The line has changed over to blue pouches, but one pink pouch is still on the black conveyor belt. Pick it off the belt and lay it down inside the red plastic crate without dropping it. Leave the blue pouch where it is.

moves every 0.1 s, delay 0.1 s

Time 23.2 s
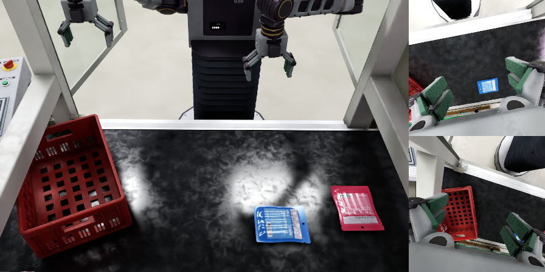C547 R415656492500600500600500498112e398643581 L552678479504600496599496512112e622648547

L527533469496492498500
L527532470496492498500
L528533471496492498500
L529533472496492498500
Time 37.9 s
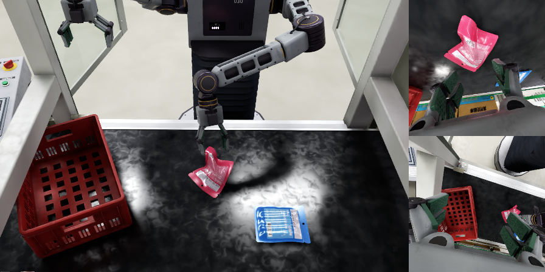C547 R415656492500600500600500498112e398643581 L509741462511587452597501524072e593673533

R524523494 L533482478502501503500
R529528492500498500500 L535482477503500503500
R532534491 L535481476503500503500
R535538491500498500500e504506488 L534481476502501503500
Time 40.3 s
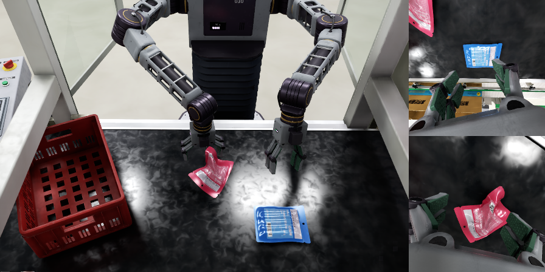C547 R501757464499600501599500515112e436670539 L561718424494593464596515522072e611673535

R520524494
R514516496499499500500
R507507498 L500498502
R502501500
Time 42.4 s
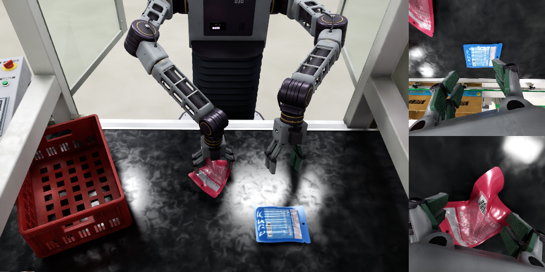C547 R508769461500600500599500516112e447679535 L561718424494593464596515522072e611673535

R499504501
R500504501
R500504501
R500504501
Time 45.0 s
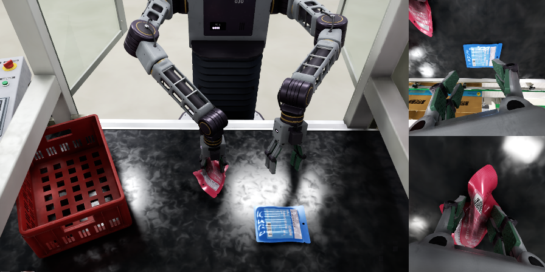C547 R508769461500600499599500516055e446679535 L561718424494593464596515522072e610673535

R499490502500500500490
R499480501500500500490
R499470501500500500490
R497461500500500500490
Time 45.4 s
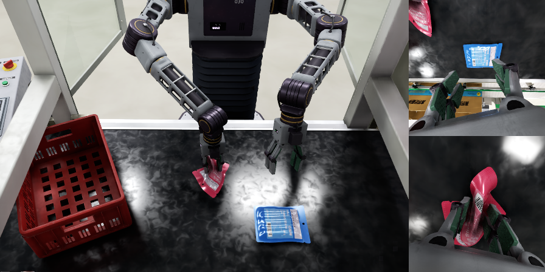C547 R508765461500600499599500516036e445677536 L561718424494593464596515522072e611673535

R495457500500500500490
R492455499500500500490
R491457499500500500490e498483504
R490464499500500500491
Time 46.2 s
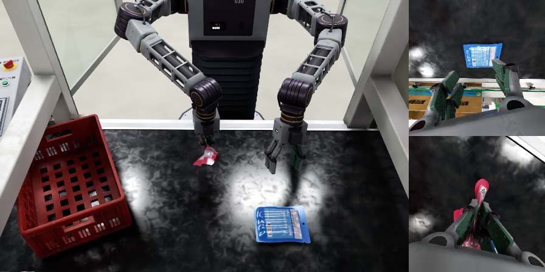C547 R502736460501600499599499516007e440665539 L561718424494593464596515522072e611673535

R501498501
hold
hold
R500498502
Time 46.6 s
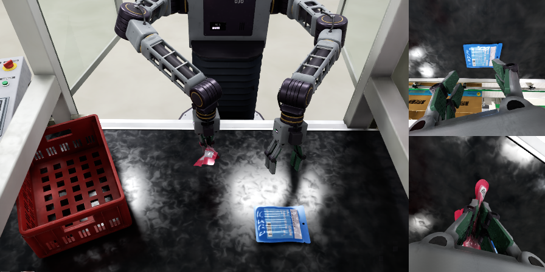C547 R502737460501600499599500516006e440665539 L561718424494593464596515522072e611673535

hold
hold
hold
hold
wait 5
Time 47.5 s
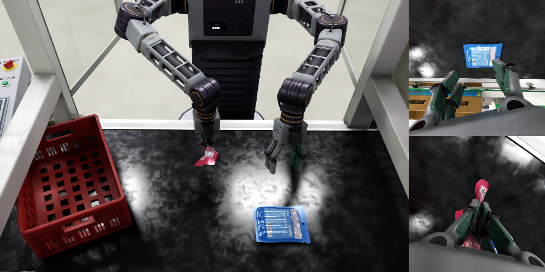C547 R502737460501600499599500516006e440665539 L561718424494593464596515522072e611673535

hold
hold
hold
hold
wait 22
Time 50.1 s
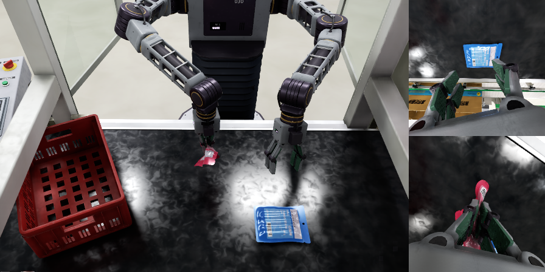C547 R502737460501600499599500516006e440665539 L561718424494593464596515522072e611673535

hold
hold
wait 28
R492492501
R483485500499501501500
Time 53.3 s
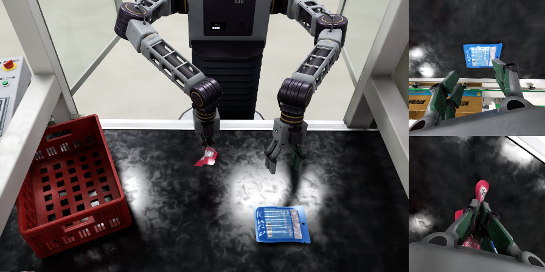C547 R502737460501600499599500516006e440665539 L561718424494593464596515522072e611673535

R473478498
R466475498498502501500
R459473498498502501500
R455472498497502501500e479490512
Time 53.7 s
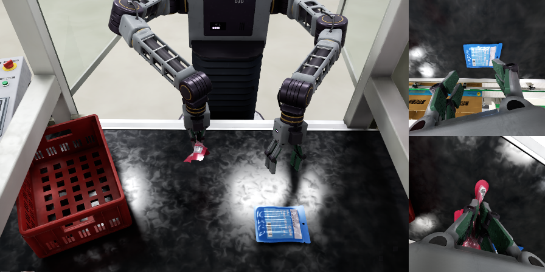C547 R492729459499600497599501514006e433661542 L561718424494593464596515522072e611673535

R452473498497502501500e480490512
R452474498497503501500
R450475497497503502500
R450476497497503502500
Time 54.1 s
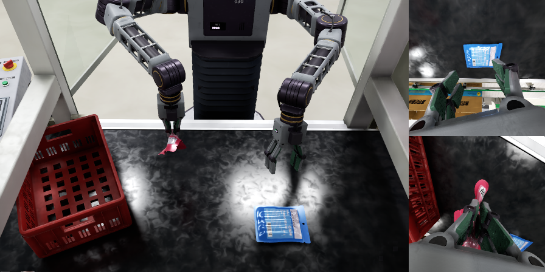C547 R472718458498600493599503511006e422657549 L561718424494593464596515522072e611673535

R450477497497503502500
R451478497496503501500
R450479496496504501500e487497512
R450481496496504502500
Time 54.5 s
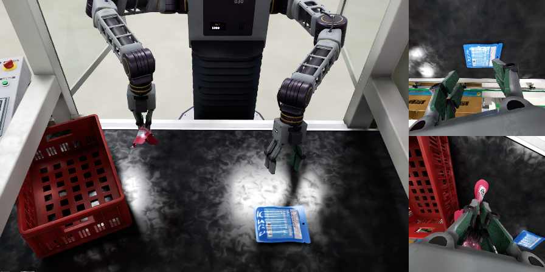C547 R450709456496599488600505506006e412656556 L561718424494593464596515522072e611673535

R450481495495504502500
R450483494495504502500
R449484492495504502500
R449487490494504502500
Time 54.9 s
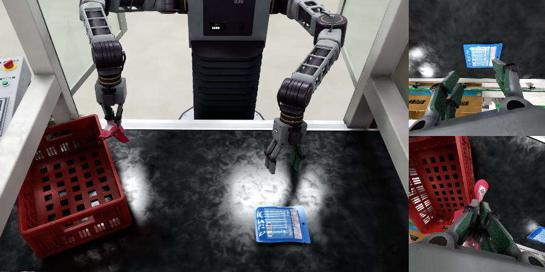C547 R428702454493598482600507500006e406655562 L561718424494593464596514522072e611673535

R450492487493505502500e499503499
R451498485493505502500e502504495
R456509482493506502500
R462522480493506502500
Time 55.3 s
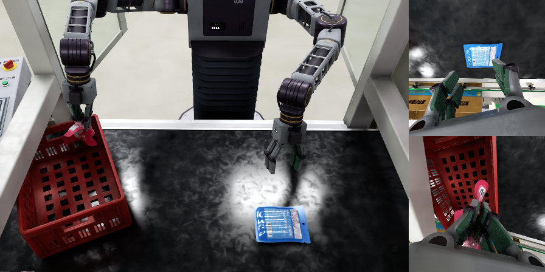C547 R406699448490596474599509492006e404656563 L561718424494593464596514522072e610673535

R473535480493505502500
R484544482494503501500
R492549486495502501500
R497551489496502501500
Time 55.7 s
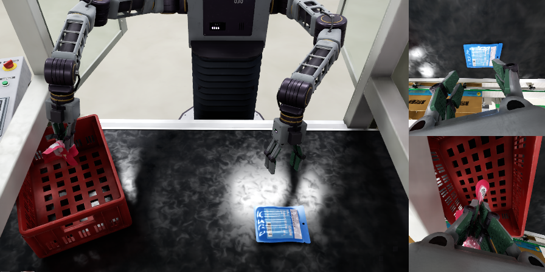C547 R393713439486593467598509485006e404664560 L561718424494593464596514522072e611673535

R501552492
R503552494498501500500
R504548495e510521487
R504544497e511519488
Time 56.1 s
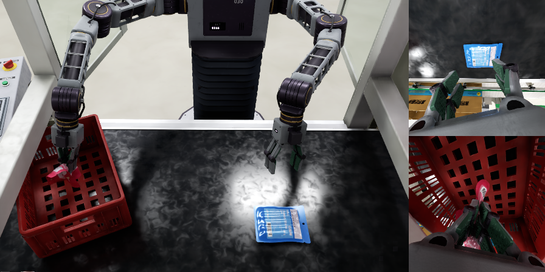C547 R391736435485592464598509482006e405673557 L561718424494593464596514522072e611673535

R505536498
R503533500
R503526500
R502521500
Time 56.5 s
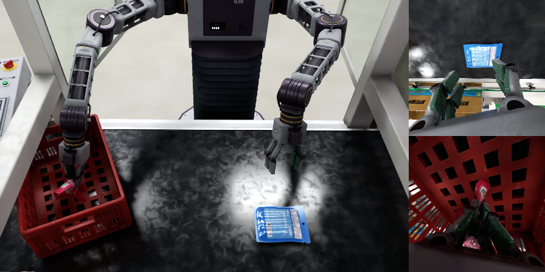C547 R391753433485592464598509482006e408680553 L561718424494593464596514522072e611673535

R501516501
R501512502
R501507502
hold
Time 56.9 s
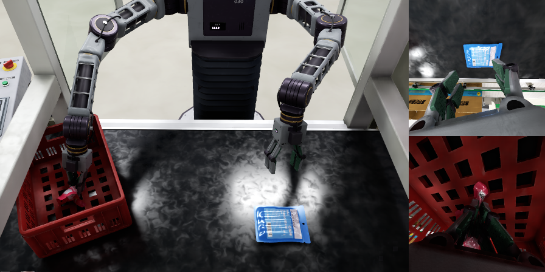C547 R392761432485592463598509482006e409684552 L561718424494593464596514522072e611673535

hold
hold
hold
R502500502500500500540
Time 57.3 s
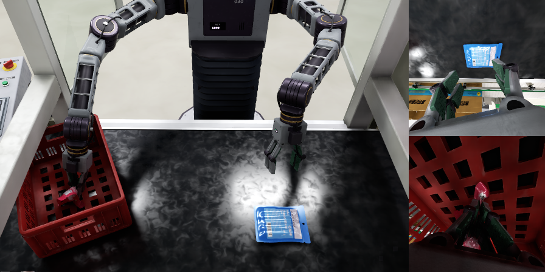C547 R391761432485592463598509482006e409684552 L561718424494593464596514522072e610673535

R502499502500500500540
R501497502500500500540
R501495502500500500540
R501494502500500500534
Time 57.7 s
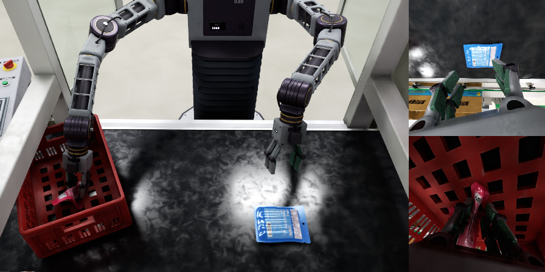C547 R392762432485592464598509482038e409684552 L561718424494593464596514522072e610673535

R502493503
R502488503
R502482503
R501472504
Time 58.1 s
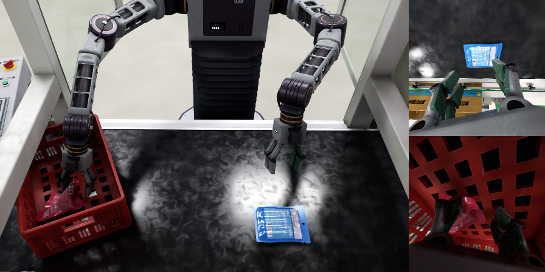C547 R392759432485592464598509482072e408683552 L561718424494593464596514522072e611673535

R501462504
R501452506
R501446508
R500443509501500500500e501478504
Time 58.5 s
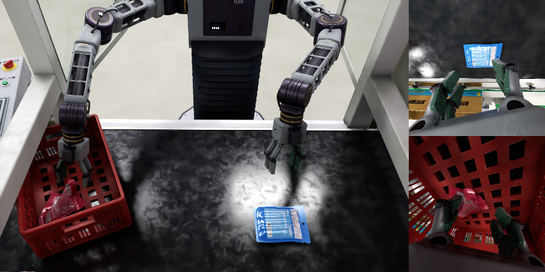C547 R392745434485592463598509482072e406677555 L561718424494593464596514522072e611673535

R501444510
R502450510502499500500
R503459511
R504468509502499500500
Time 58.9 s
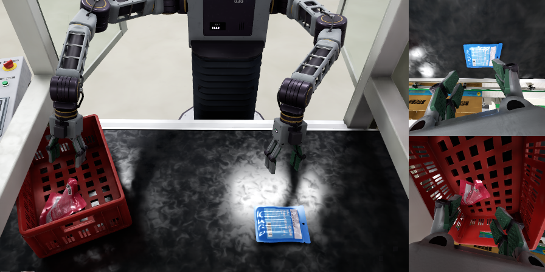C547 R392723437485592464598509483072e403667560 L561718424494593464596514522072e611673535

R505475508502499500500
R504486505
R502494503
hold
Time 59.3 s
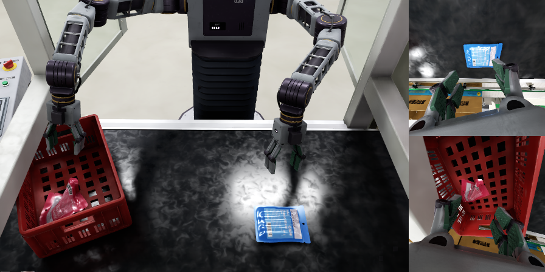C547 R393713440486593466598509484072e403663561 L561718424494593464596514522072e610673535

hold
hold
hold
hold
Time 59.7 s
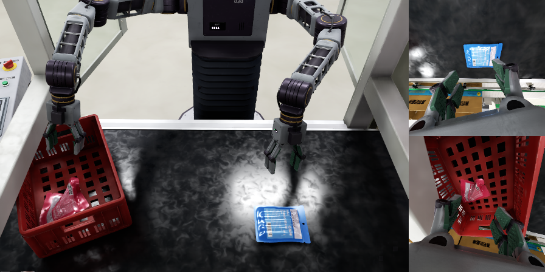C547 R393713440486593467598509484072e403663561 L561718424494593464596514522072e611673535

hold
hold
hold
hold
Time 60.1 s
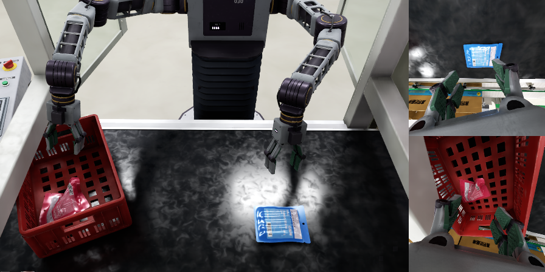C547 R393713440486593467598509484072e403663561 L561718424494593464596514522072e611673535

hold
hold
hold
hold
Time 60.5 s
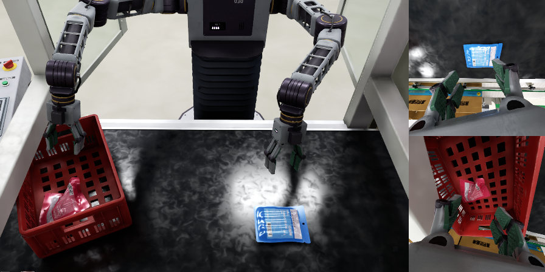C547 R393713440486593466598509484072e403663561 L561718424494593464596514522072e611673535

hold
hold
hold
hold
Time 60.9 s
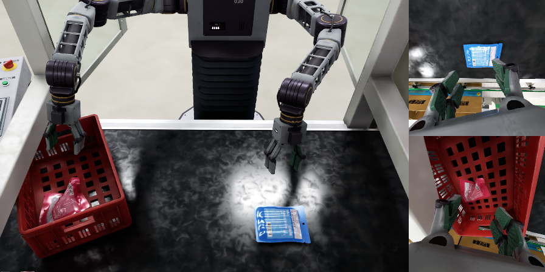C547 R393713440486593466598509484072e403663561 L561718424494593464596514522072e611673535

done
